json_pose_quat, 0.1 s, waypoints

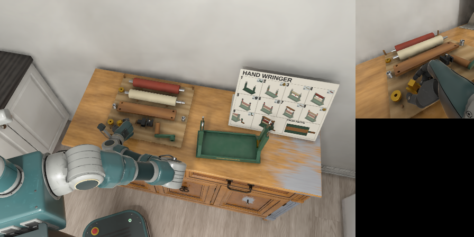R 451 -240 43, 70 24 -67, 34 -94 2, 23, tips 15 21 124, 15 74 126, 6 43 74, -10 40 66, -21 39 60. Base. Camera -254 -348 1256, 47 -12 -88, -29 -96 -2
{"arm": {"position": [0.451, -0.240, 0.043], "rotation": [0.061, -0.899, -0.161, -0.402], "gripper": 0.023, "thumb": [0.015, 0.021, 0.124], "index": [0.015, 0.074, 0.126], "middle": [0.006, 0.043, 0.074], "ring": [-0.010, 0.040, 0.066], "little": [-0.021, 0.039, 0.060]}, "base": [0.000, 0.000, 0.000]}

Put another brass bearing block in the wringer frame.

{"arm": {"position": [0.451, -0.239, 0.042], "rotation": [0.038, -0.905, -0.081, -0.415], "index": [0.015, 0.073, 0.126]}, "base": [0.000, 0.000, -0.001]}
